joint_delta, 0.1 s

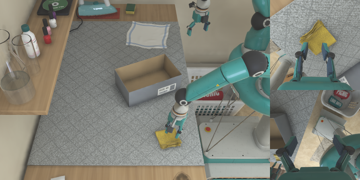R joints -8 12 122 -26 51 90, 391 -201 229, 0 0 -100, -90 -43 0, 96. L joints 15 45 88 -34 39 69, 559 348 69, 10 6 -99, 87 -50 5, 39. Torso joints 537. Camera 738 1081 1151, 0 -68 -74, -100 0 1

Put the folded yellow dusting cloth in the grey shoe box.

L501478552486463693496
